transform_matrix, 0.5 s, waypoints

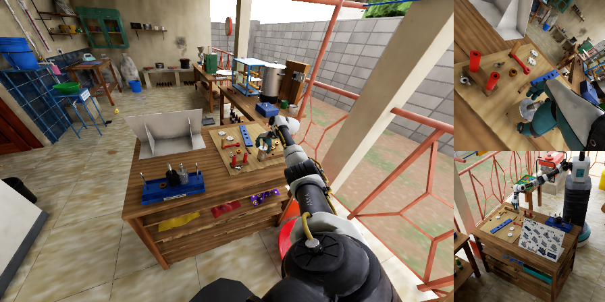R 479 -694 902, 0 0 -100, 100 -9 0, 60, tips 15 9 125, 24 84 126, 6 85 126, -10 41 66, -21 39 59. Base. Head -40 36. Camera 86 -63 1432, 59 -52 -62, -64 -76 3
matrix: 0.089 0.996 0.001 0.479 0.996 -0.089 -0.001 -0.694 -0.001 0.001 -1.000 0.902; gripper: 0.060; thumb: 0.015 0.009 0.125; index: 0.024 0.084 0.126; middle: 0.006 0.085 0.126; ring: -0.010 0.041 0.066; little: -0.021 0.039 0.059
base: 0.000 0.000 0.000
head: -0.700 0.620

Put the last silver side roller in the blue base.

matrix: 0.089 0.996 0.000 0.479 0.996 -0.089 -0.001 -0.694 -0.001 0.000 -1.000 0.902; gripper: 0.043; thumb: 0.015 0.017 0.125; index: 0.024 0.075 0.125; middle: 0.006 0.074 0.126
base: 0.000 0.000 -0.001
